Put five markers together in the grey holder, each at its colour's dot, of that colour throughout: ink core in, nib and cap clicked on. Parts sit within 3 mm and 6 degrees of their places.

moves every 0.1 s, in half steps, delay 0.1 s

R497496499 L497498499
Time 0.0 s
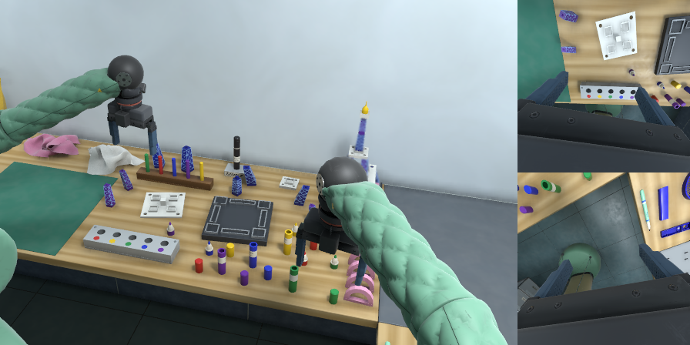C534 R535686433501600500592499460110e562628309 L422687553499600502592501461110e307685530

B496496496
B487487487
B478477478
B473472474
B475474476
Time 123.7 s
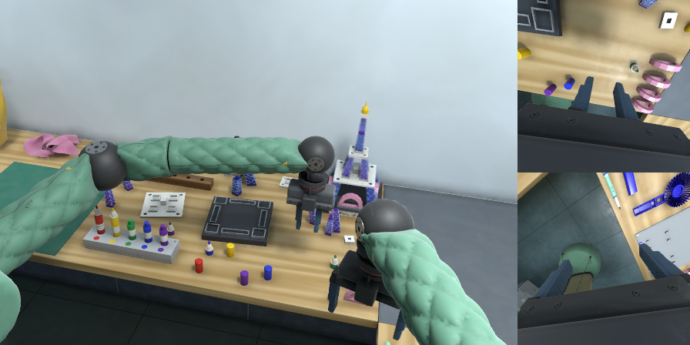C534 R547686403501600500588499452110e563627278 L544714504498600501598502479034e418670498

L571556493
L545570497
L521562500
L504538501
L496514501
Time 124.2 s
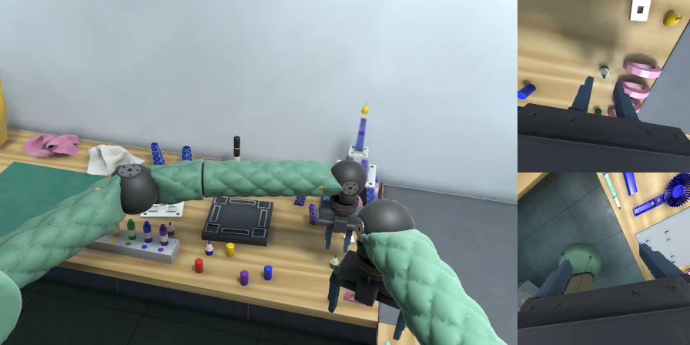C534 R547686403501600500588499452110e563626278 L558730502498600501598502479034e429678490

L496504499
hold
hold
hold
hold
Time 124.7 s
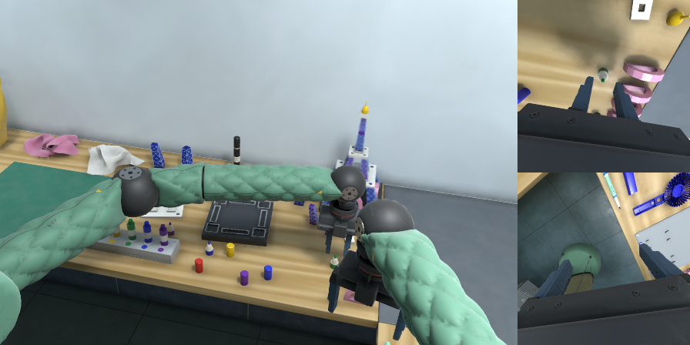C534 R547686403501600500588499452110e563627278 L558731502499600501598501479034e429678490

L494494500
hold
hold
hold
L497514499
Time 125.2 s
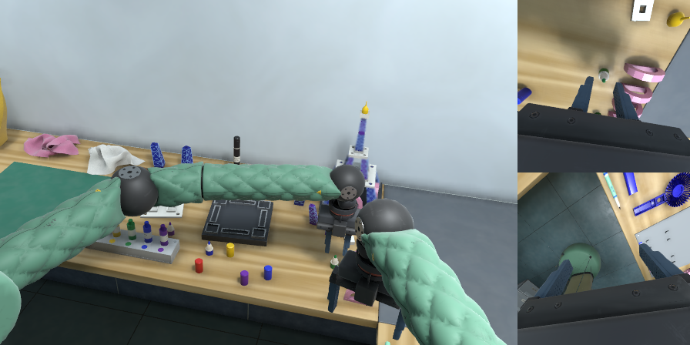C534 R547686403501600500588499452110e563627278 L558731502499600501598501479034e429678491

L496530499
L496542499
L496542499
L495534497
L497518497
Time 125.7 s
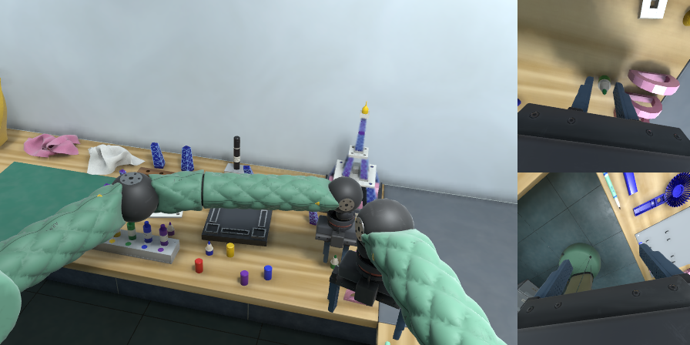C534 R547686403501600500588499452110e563627278 L558741503499600501598501479034e429684491

L499506498
hold
hold
L497496499500500500466
hold
hold
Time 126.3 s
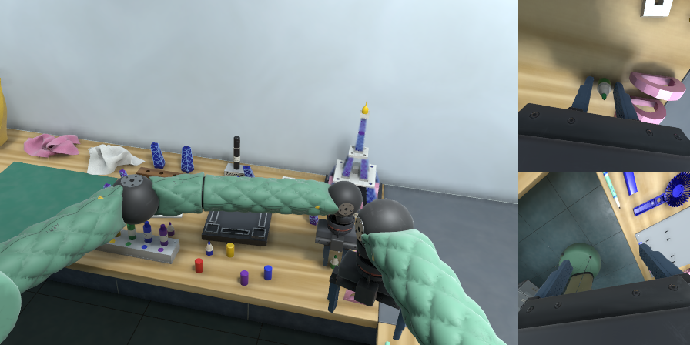C534 R547686403501600500588499452110e563627278 L558743502499600501598502479020e429684491

hold
hold
hold
L497484499
L497468499
L497444499
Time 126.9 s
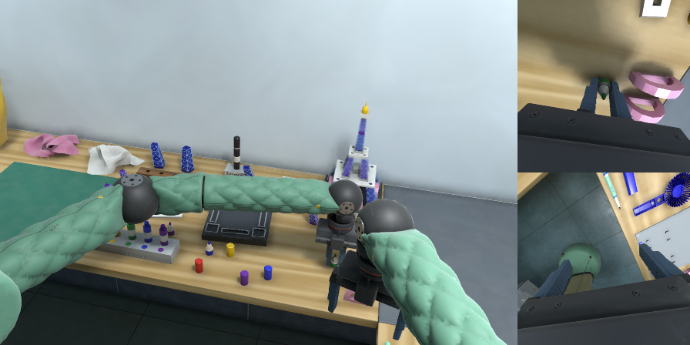C534 R547686403501600500588499452110e563627278 L558740502499600501598501479020e429683491

L496424499
L480408502
L459406504
L429424507
L404450509
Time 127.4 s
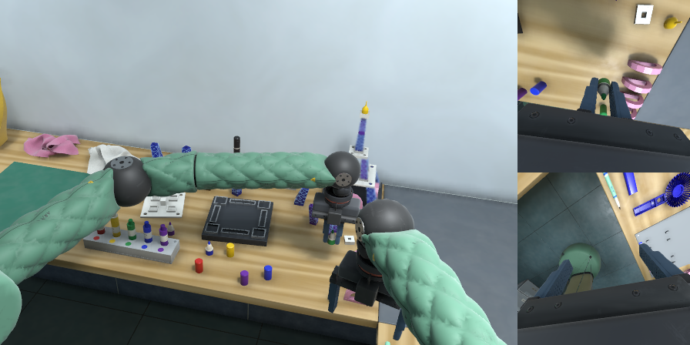C534 R547686403501600500588499452110e563627278 L550718503499600502598501479020e420671496

L393470512
L393476512
L390476511
L390474511
L388476510
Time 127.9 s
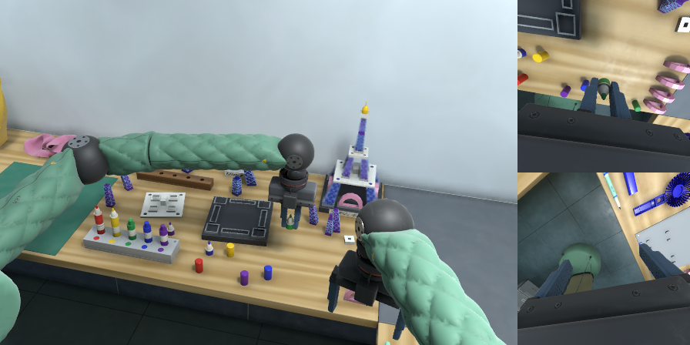C534 R547686403501600500588499452110e563627278 L521711507499600502598501479020e393669510

L383478509e403498530
L384480511e405498525
L384480511e400498521
L384480511
L386478510
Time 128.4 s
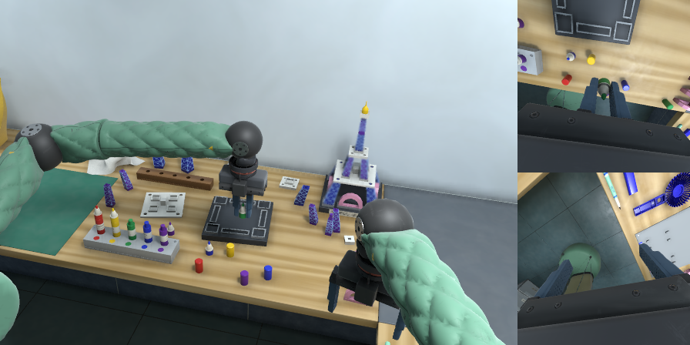C534 R547686403501600500588499452110e563628278 L491706510499600502598501479020e363666517

L387476512
L385476513500500500500
L385478513
L387480512e400500495
L389480513
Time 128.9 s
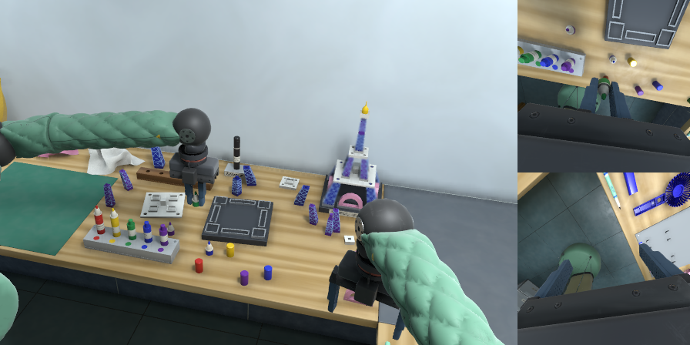C534 R547686403501600500588499452110e563628278 L461700513500600502598501479020e334666518

L389480513
L388484512
L388488512
L395512512e405518477
L407540510e418526477
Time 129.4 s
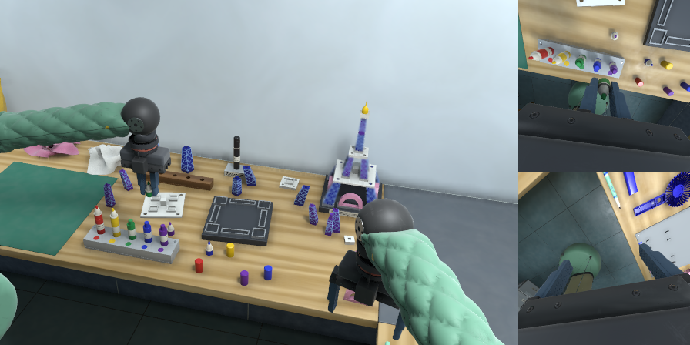C534 R547686403501600500588499452110e563628278 L432699517500600502598501479020e306668513

L433564506e440532483
L461572502
L481558500
L493536498
L497516499
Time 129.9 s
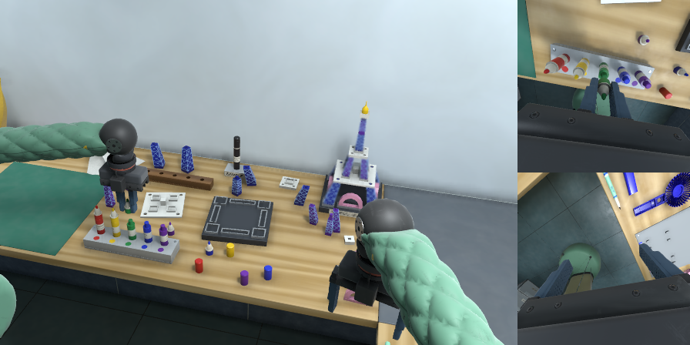C534 R547686403501600500588499452110e563628278 L422714518499600502598501479020e295676510

L497502499
hold
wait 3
L499498498
hold
hold
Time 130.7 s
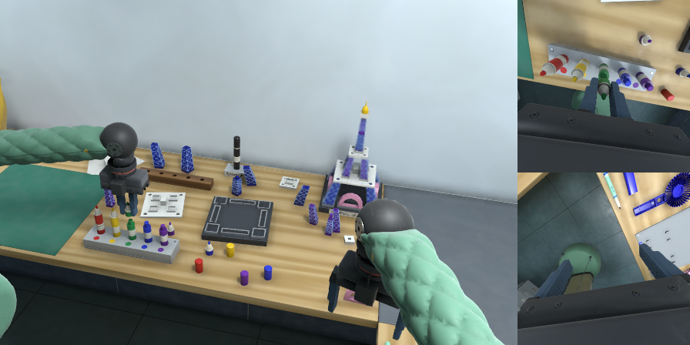C534 R547686403501600500588499452110e563628278 L422715518499600502598501479020e295676510

L498498501
hold
hold
L499510496
L499522496
L499526498
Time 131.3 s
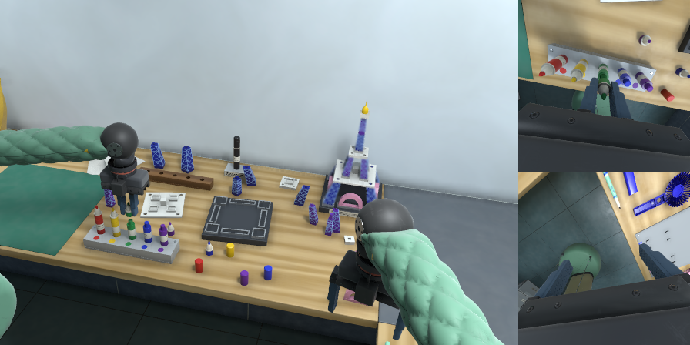C534 R547686403501600500588499452110e563628278 L423717518499600502598501479020e295677510

L497524499
L497526499
L496526499
L496516499
L497510499
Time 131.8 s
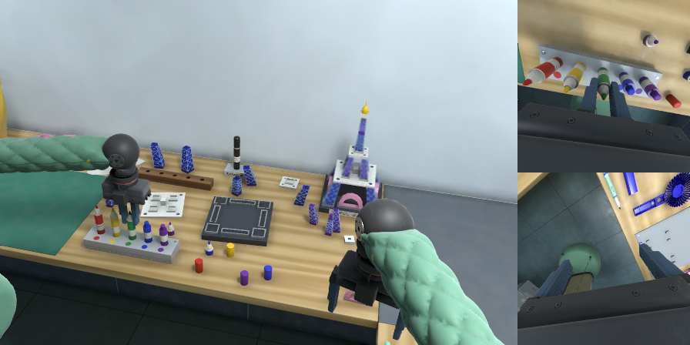C534 R547686403501600500588499452110e563628278 L422722518499600502598501479020e295679510

L497498499
L497486499
L497484499
L497488497
hold
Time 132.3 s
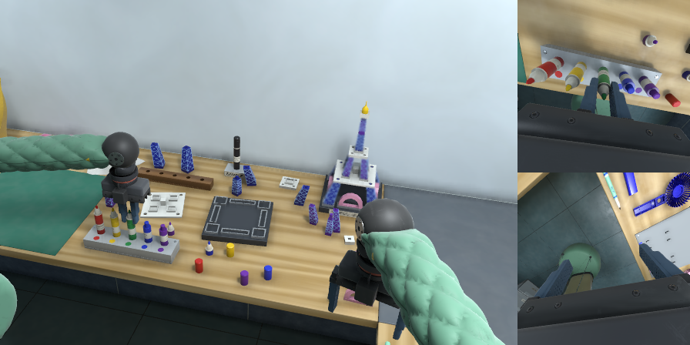C534 R547686404501600500588499452110e563628278 L422721518499600502598501479020e295679510

hold
hold
L497504499
L498508501500500500514
L498506501500500500512
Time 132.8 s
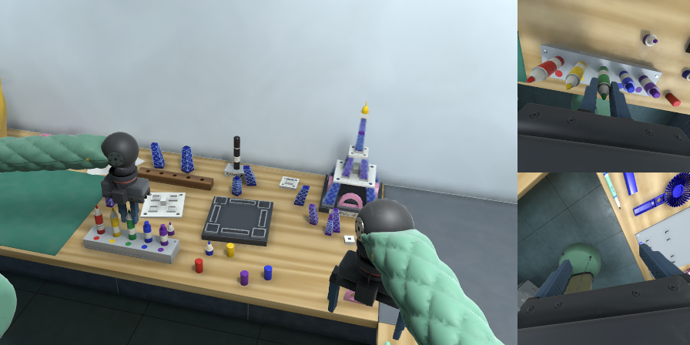C534 R547686403501600500588499452110e563628278 L422722518499600502598501479020e295679510

hold
hold
hold
hold
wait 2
L497484499500500500505e507490502
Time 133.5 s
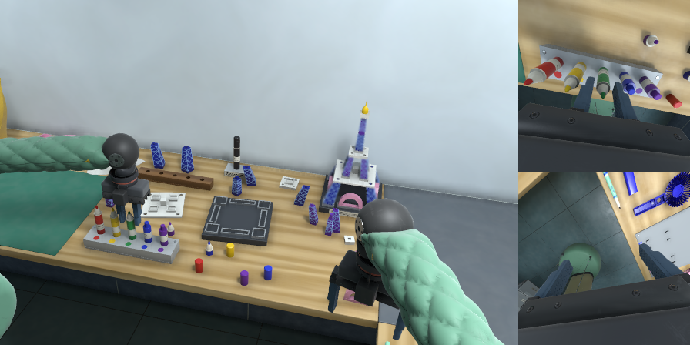C534 R547686403501600500588499452110e563628278 L422722518499600502598501479032e295680510

L499466498
L507440496
L521424493
L544426493
L565442494
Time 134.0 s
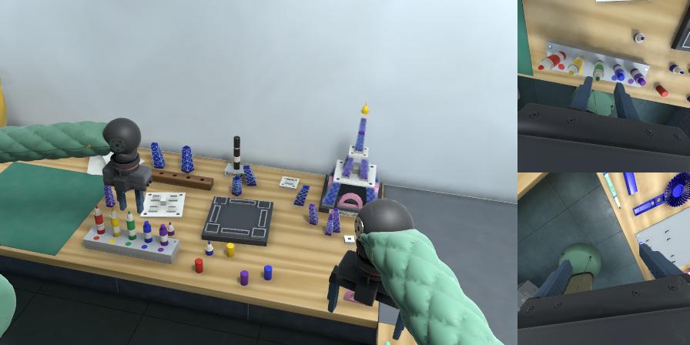C534 R547686403501600500588499452110e563628278 L428707517499600502598501479037e301673512

L579468492e589478525
L588490494500500500503e593484523
L587514492
L581532492499500498495
L580540494
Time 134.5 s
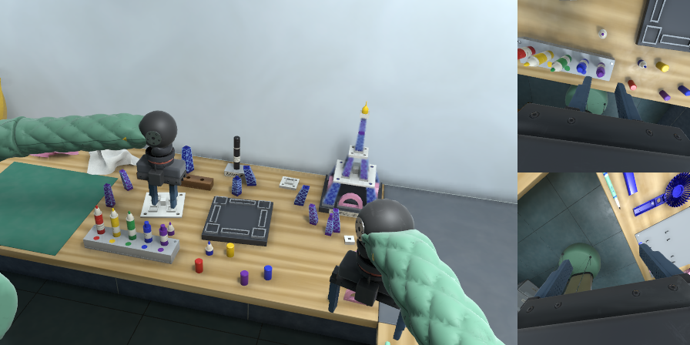C534 R547686403501600500588499452110e563628278 L451707515499600501598502479040e324670517

L582542495
L582542493
L577546493e584520507
L559558494e566526505
L537568497e543536503
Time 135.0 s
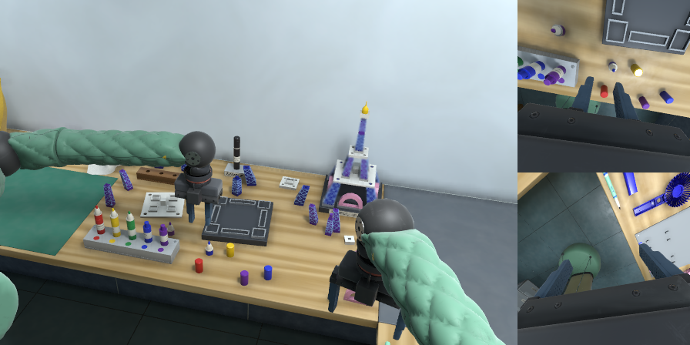C534 R547686403501600500588499452110e563627278 L472721513499600501598501479034e344675520

L516558499e526536502
L504536501e517520501
L499518498e513512500
L497504499e506508500
L497496499e506504500
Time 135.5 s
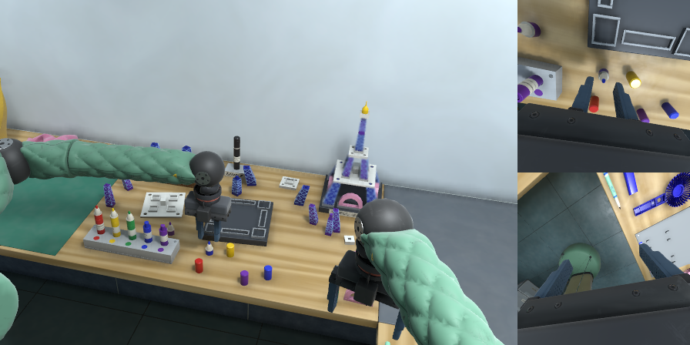C534 R547686403501600500588499452110e563628277 L475731513499600501598501479034e346680520

Le506506500
hold
hold
L497512499
L497530497
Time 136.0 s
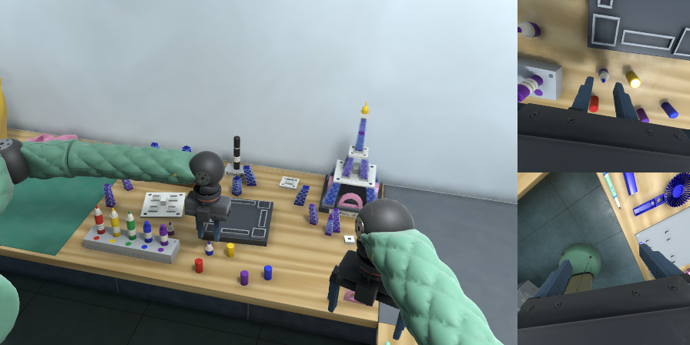C534 R547686403501600500588499452110e563628278 L475732513499600501598501479034e346680520

L497542499
L497544499
L497538499
L497524499
L497508499
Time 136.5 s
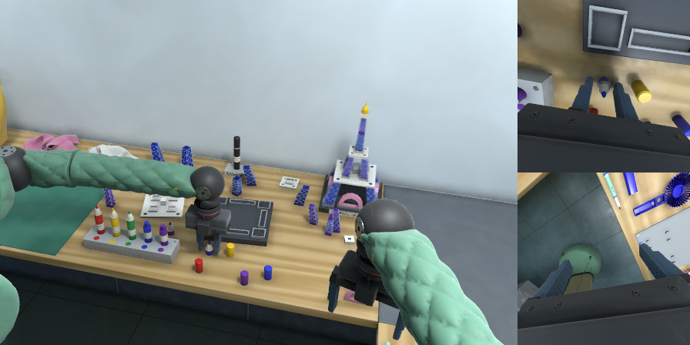C534 R547686403501600500588499452110e563628278 L474742513499600501598501479034e346686520

hold
hold
L497498499500500500466
hold
hold
hold
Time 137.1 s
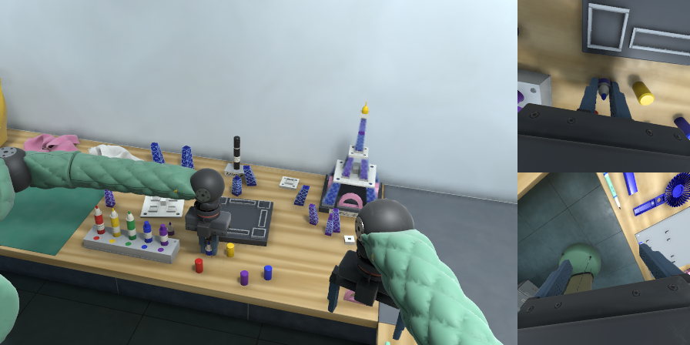C534 R547686403501600500588499452110e563628278 L474743513499600501598501479020e346686520

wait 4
L499486498
L499470498
L497444499
L492420500
L475406501
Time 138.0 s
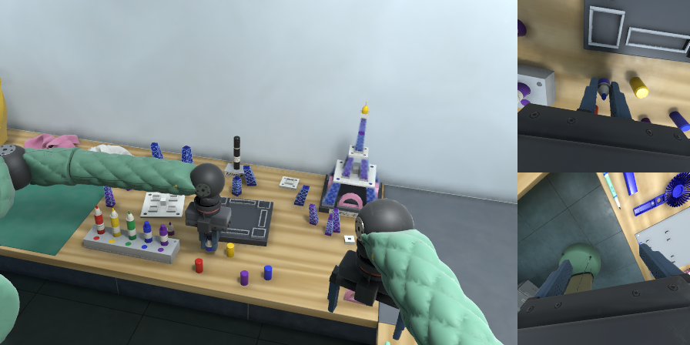C534 R547686403501600500588499452110e563628278 L474735513499600502598501479020e346681520

L459402504e478454496
L451402503e469454495
L448402501e467458494
L446406500
L437412501
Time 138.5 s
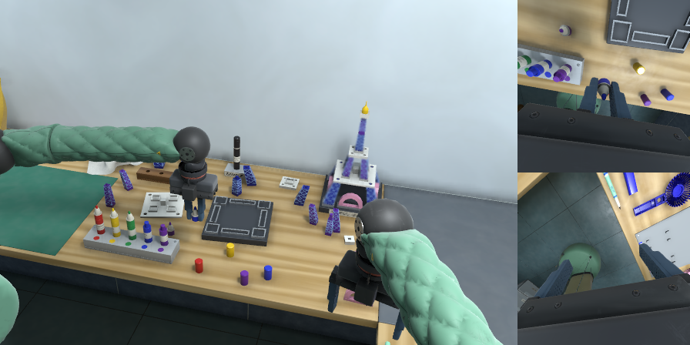C534 R547686403501600500588499452110e563628278 L463709514500600502598501479020e334669518

L419434502
L403462505
L401504506e416512486
L408538506
L432562502
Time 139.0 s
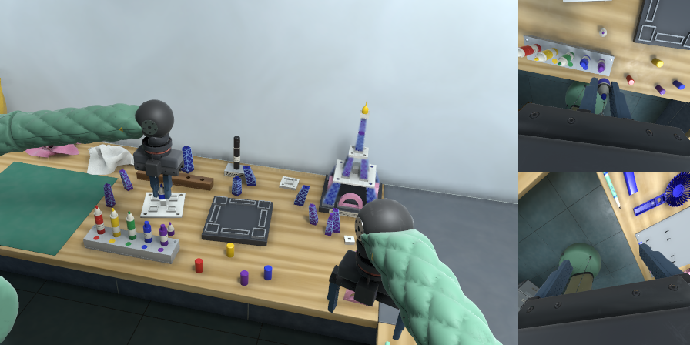C534 R547686403501600500588499452110e563628278 L438702515500600502598501479020e312669514

L458570500
L481558500
L496536499
L497516499
hold
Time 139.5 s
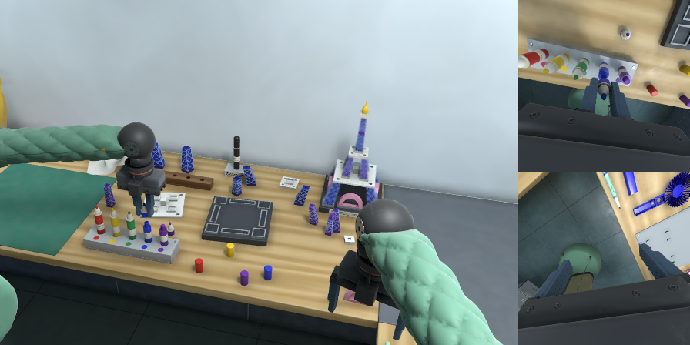C534 R547686403501600500588499452110e563628278 L433715515499600501598501479020e306676514

hold
hold
L499510503
L501524502
L501528502e505508503
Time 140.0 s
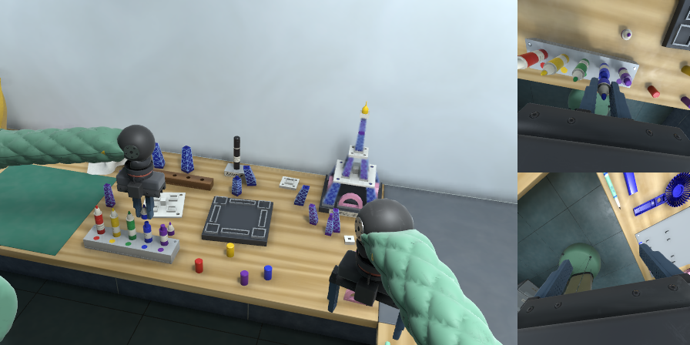C534 R547686403501600500588499452110e563628278 L433717516499600501598501479020e306677514

L498522501e507506502
L496524499
L497530499
L497520499
L497508499
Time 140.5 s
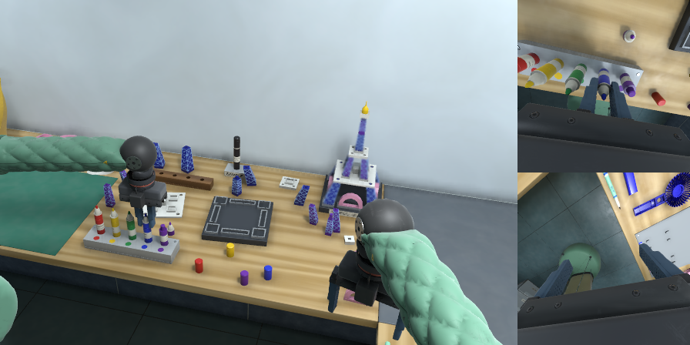C534 R547686403501600500588499452110e563628278 L433723516499600502598501479021e306679514

L498494501
L499482503
L498480501
hold
hold
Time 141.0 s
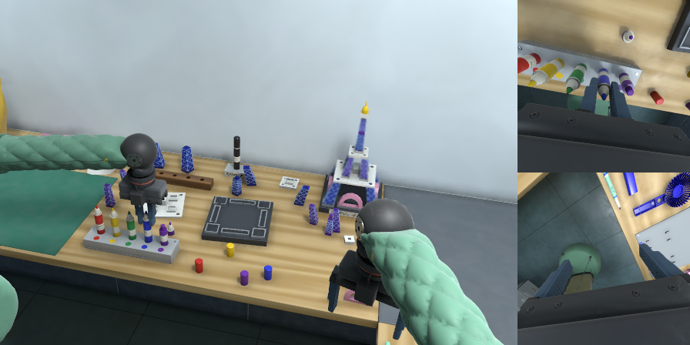C534 R547686404501600500588499452110e563628278 L434721516499600501598501479020e306678514

hold
hold
L498506501
L497514499500500500515
L497510499500500500511
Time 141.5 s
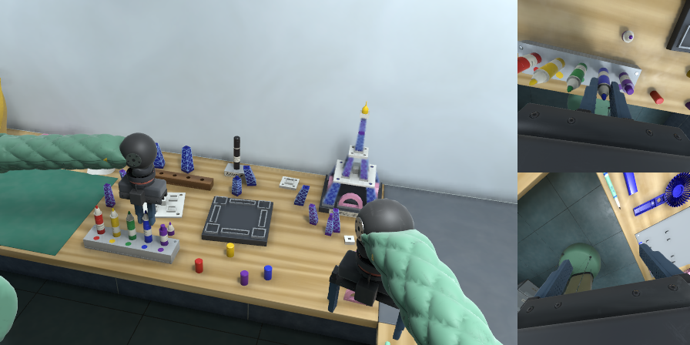C534 R547686403501600500588499452110e563628278 L434722516499600501598501479020e306679514

hold
hold
hold
L497498499
hold
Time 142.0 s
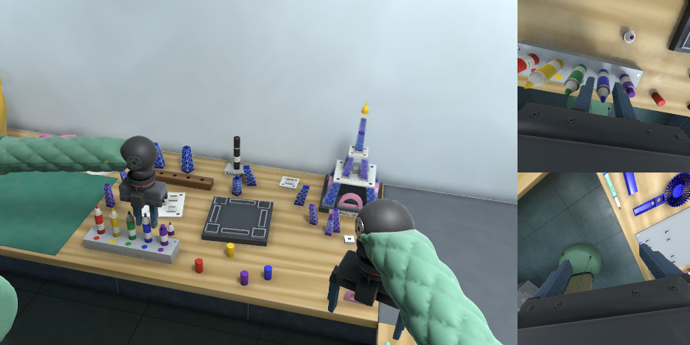C534 R547686403501600500588499452110e563628278 L434723516499600501598501479031e306679514

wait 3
L497482499500500500503
L498466501
L508446512
L519436528e531472507
L534448548e547474510
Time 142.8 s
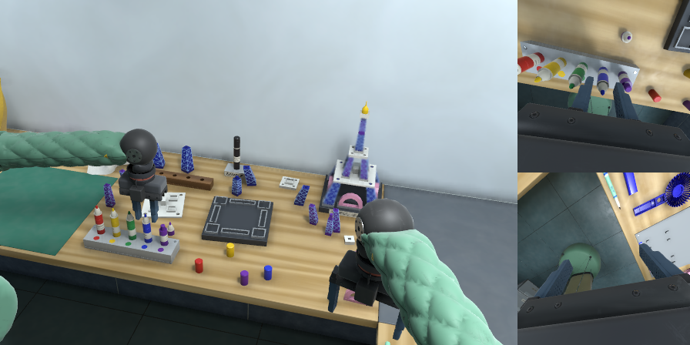C534 R547686403501600500588499452110e563628278 L435715518499600501598501479034e309674514

L543476564
L542520562
L532556551
L515580527
L500584508
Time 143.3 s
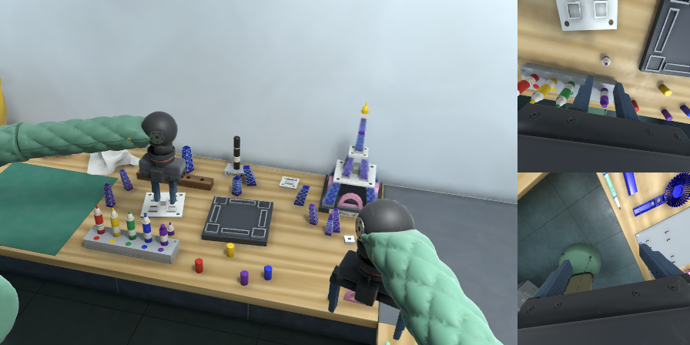C534 R547686404501600500588499452110e563628278 L445718532499600501598501479034e318678517

L496566499
L497540499e507514502
L499518498e507508502
Le507508502
L498498501
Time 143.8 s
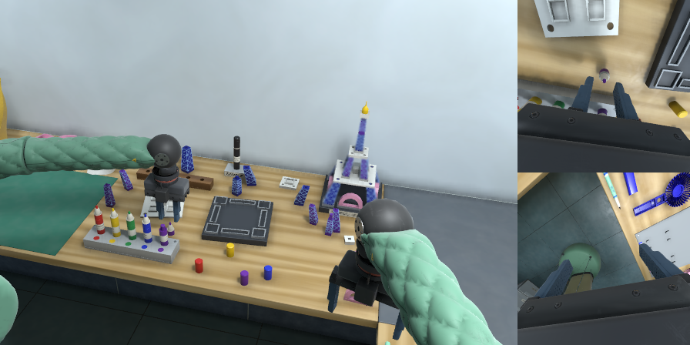C534 R547686403501600500588499452110e563628277 L446731533499600501598501479034e318682517

hold
hold
hold
L497512497
L497528497
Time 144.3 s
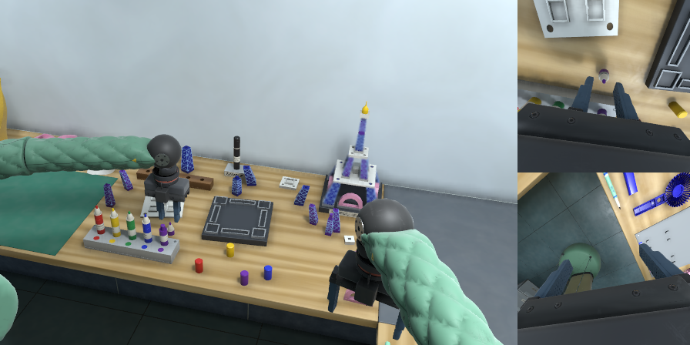C534 R547686403501600500588499452110e563628277 L445732533499600501598501479034e318682517

L497542499
L499546498
L499538498502500499500
L497522499
hold
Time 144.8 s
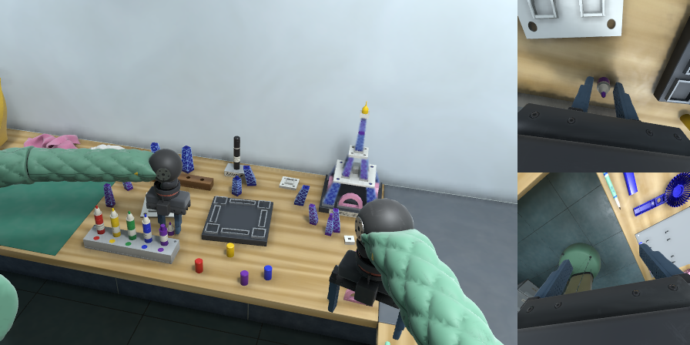C534 R547686403501600500588499452110e563628277 L446742533499600502598501479034e318687517

L497500499
L497496499500500500466
hold
L498498501
hold
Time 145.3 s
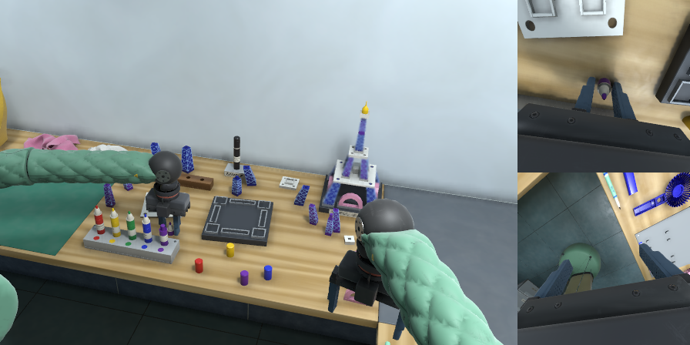C534 R547686403501600500588499452110e563628277 L445743532499600502598501479020e318687517

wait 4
L497486499
L497470499
L497446499e509478501
L497428497e509470501
L497416497e511466501
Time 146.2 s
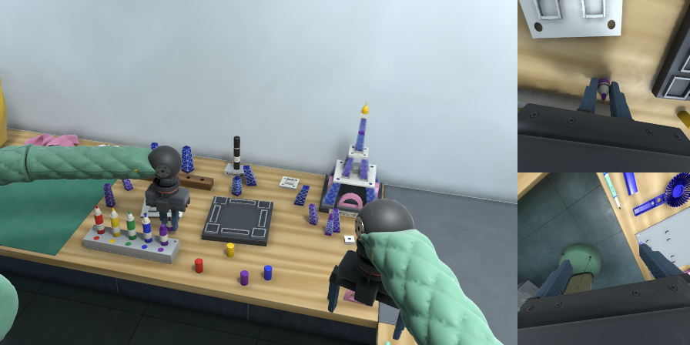C534 R547686403501600500588499452110e563628277 L445735532499600502598501479020e318683517

L499410496e513462500
L499406498
L499402496
L495412478
L495424458
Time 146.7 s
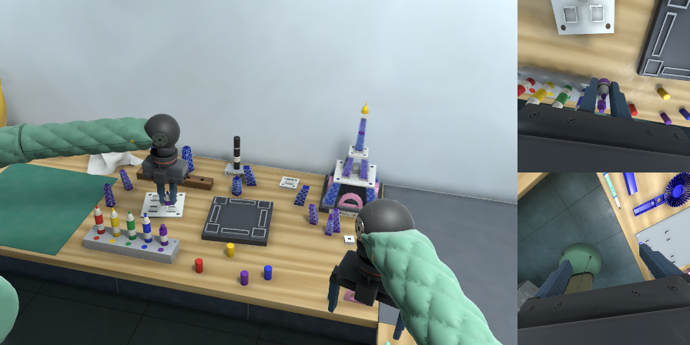C534 R547686403501600500588499452110e563628278 L446711531499600502598501479020e319672516

L494456435
L495490422e500494500
L494532433e501512502
L496558453e501526504
L497558476
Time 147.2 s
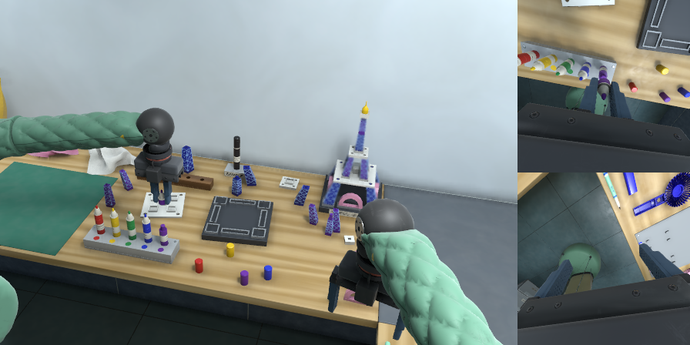C534 R547686403501600500588499452110e563628278 L445708515499600503598502479020e318672516

L498536492
L497514499
hold
hold
hold
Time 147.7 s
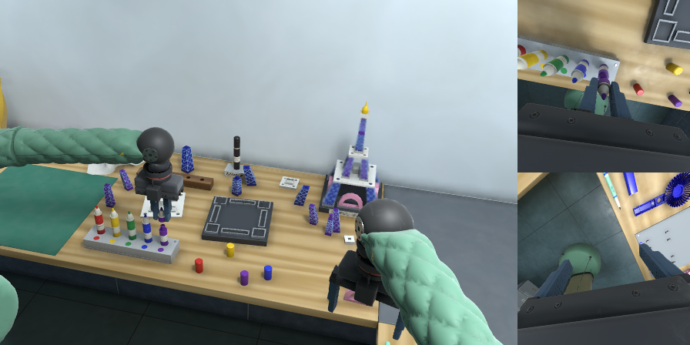C534 R547686403501600500588499452110e563628277 L445715513499600502598502479020e317674516

L496510499
L496522499
L497526499
L497522499
L497526499
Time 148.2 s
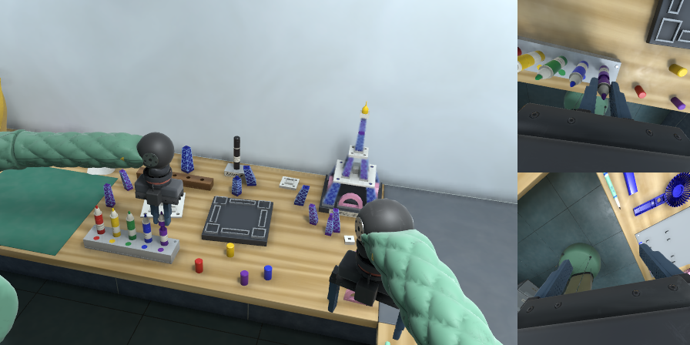C534 R547686403501600500588499452110e563628278 L445719513499600502598501479020e317677517

L497528499
L497518499
L498508501
L498494501
L498482501
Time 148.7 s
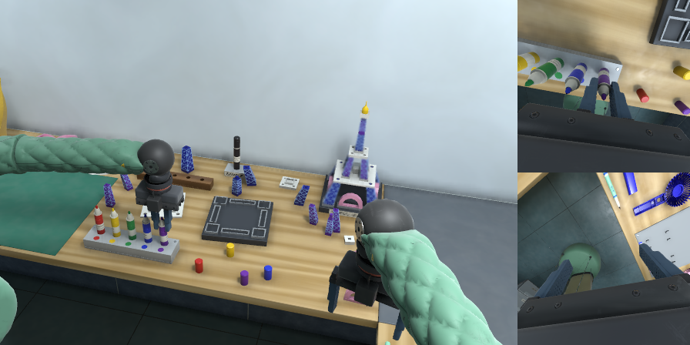C534 R547686403501600500588499452110e563628278 L444723513499600502598501479020e317678517

L498480501
L497486499
hold
hold
hold
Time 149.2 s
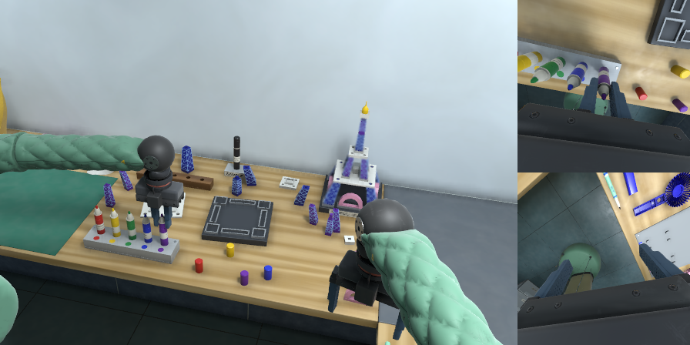C534 R547686403501600500588499452110e563628278 L445720513499600502598501479020e317677517

L497506499
L497514499500500500515
L497510499500500500511
L497502499
hold
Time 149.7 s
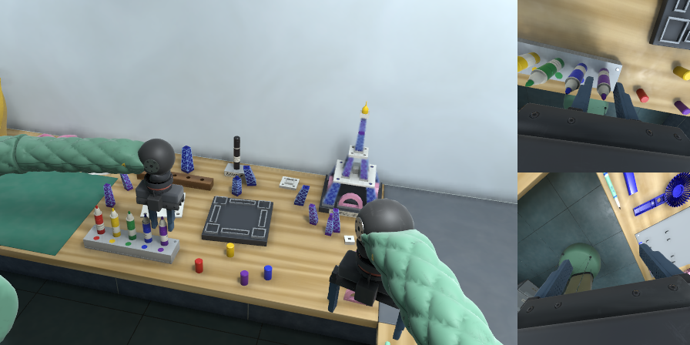C534 R547686403501600500588499452110e563628278 L445723513499600502598502479031e317678517

hold
hold
L497482499499500498503e506490500
L499462498
L506436492
L518420484
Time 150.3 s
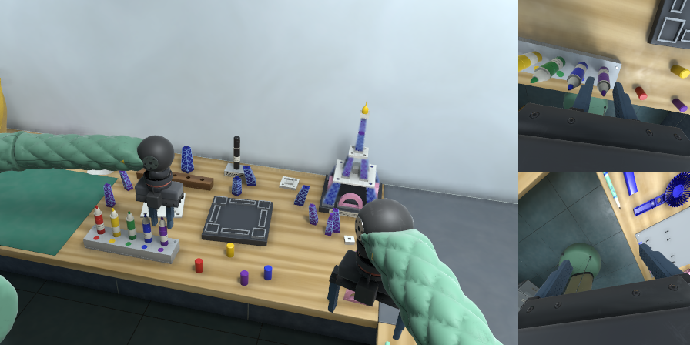C534 R547686403501600500588499452110e563628277 L445717513500600502598501479034e318674516

L544424467
L569446451e585466509
L583482443
L582520441
L565560453500500500500
